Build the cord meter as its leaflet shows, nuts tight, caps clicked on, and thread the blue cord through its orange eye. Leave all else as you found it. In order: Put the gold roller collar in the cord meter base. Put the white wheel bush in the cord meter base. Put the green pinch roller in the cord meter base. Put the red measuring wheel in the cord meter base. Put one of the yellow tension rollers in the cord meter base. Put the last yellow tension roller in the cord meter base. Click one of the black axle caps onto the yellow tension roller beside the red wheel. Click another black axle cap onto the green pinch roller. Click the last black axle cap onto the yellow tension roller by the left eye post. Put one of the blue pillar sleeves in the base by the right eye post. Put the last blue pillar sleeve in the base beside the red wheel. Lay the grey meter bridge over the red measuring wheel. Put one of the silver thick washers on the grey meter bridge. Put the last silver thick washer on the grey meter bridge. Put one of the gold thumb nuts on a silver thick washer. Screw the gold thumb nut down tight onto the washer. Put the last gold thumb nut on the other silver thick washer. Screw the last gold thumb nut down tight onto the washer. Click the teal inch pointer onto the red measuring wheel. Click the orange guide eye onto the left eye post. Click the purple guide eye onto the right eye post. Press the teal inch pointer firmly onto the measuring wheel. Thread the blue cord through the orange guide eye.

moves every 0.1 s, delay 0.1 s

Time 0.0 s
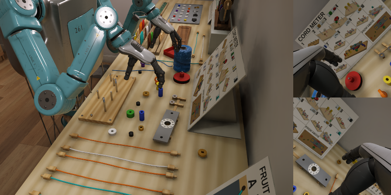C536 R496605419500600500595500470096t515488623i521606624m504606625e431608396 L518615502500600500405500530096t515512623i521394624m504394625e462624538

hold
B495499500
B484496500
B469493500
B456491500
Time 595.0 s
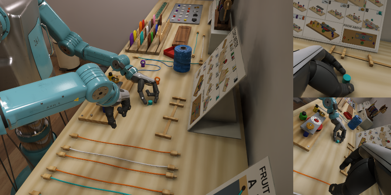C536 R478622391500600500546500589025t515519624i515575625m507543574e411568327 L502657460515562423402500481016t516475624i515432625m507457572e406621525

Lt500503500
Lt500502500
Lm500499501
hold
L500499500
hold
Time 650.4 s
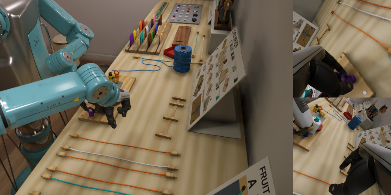C536 R478622391500600500546500589025t515519624i515575625m507543574e411568327 L444647433487597522404482522010t516471624i515436625m506455562e426602501

L500501500
L500502500
hold
L500501500
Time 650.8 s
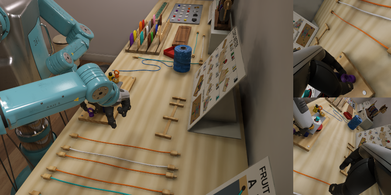C536 R478622391500600500546500589025t515519624i515575625m507543574e411568327 L444648433487597522404482522010t516471624i515436625m506455562e426602501

L500501500
L501502500
hold
L500502500
L500502500
L501502500
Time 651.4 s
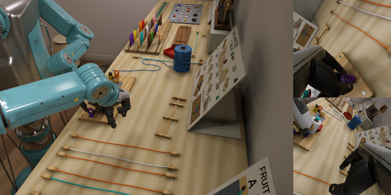C536 R478622391500600500546500589025t515519624i515575625m507543574e411568327 L444649433487597522404482522010t516471624i515437625m506455562e426603501

L501502500
L500500500t501486496
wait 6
L501502500t501485496i502514496
L501503500
hold
L500504501
hold
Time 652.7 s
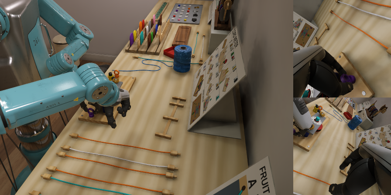C536 R478622391500600500546500589025t515519624i515575625m507543574e411568327 L444649433487597522404482522011t515472624i515437625m506455562e426603501

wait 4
L500501500
L501502501
hold
L500502501t501486496i502512496
L500501501
L500500501
hold
L501500500
L501499500
hold
L500499500
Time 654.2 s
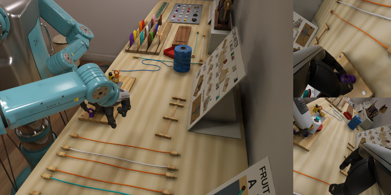C536 R478622391500600500546500589025t515519624i515575625m507543574e411568327 L444649433487597522404482522011t516471624i515437625m506455562e426603501

L500498500
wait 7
L500500500t500494499i501506499
L500501500t500499500i500501500
Lt500501500i500499500
Lt500501500i500498500
L500501501t500502500i500498500
Lt500502500i500497500
L500501500t500508500i500493500m500501504
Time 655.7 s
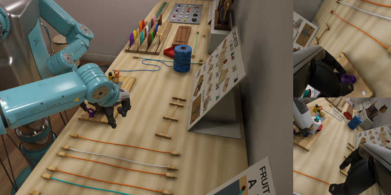C536 R478622391500600500546500589025t515519624i515575625m507543574e411568327 L444649433487597522404482522014t516474624i515434626m506455562e426603502

Lt500507500m500502507
Lt500504500m500501509
Li500498500
Lm500499504
